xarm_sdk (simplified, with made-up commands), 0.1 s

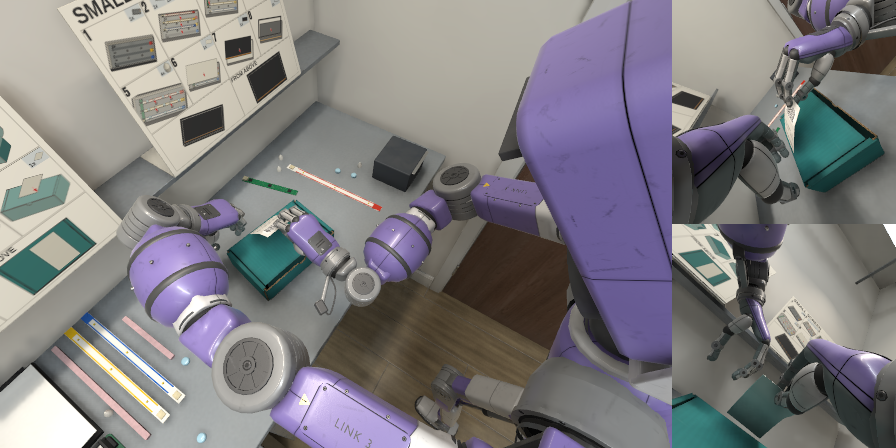R 591 9 998, 87 -13 -47, 47 1 88, 0, tips 15 40 124, 21 52 124, 4 51 125, -13 49 121. L 671 100 984, 20 -2 -98, 7 100 0, 39, tips 15 -20 125, 21 -74 125, 4 -74 126, -12 -75 121. Base. Camera 246 264 1620, 34 -44 -83, -79 -62 0
right.set_servo_cartesian([591.4, 8.9, 997.9, 117.9, 4.2, 83.8])
right.set_gripper_position(0)
right.move_thumb(15.1, 39.8, 124.0)
right.move_index(20.7, 52.4, 124.4)
right.move_middle(4.0, 51.2, 125.3)
right.move_ring(-12.6, 49.4, 120.9)
left.set_servo_cartesian([670.8, 100.0, 984.1, -179.8, 11.9, 176.1])
left.set_gripper_position(349)
left.move_thumb(15.4, -19.8, 124.7)
left.move_index(20.9, -74.2, 125.4)
left.move_middle(4.2, -74.3, 125.6)
left.move_ring(-12.2, -74.9, 121.5)
base.move(0.0, 0.0, 0.0)

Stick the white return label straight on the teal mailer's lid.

right.set_servo_cartesian([591.4, 8.7, 990.9, 117.9, 4.2, 83.3])
right.move_thumb(17.1, 44.7, 122.8)
right.move_index(20.5, 49.8, 123.4)
right.move_middle(4.2, 48.8, 124.1)
left.set_servo_cartesian([670.7, 100.2, 984.0, -179.7, 11.8, 176.1])
left.set_gripper_position(348)
left.move_thumb(15.4, -19.7, 124.7)
left.move_index(20.9, -73.9, 125.4)
left.move_middle(4.1, -74.0, 125.6)
left.move_ring(-12.3, -74.8, 121.4)
base.move(0.0, -0.1, 0.0)
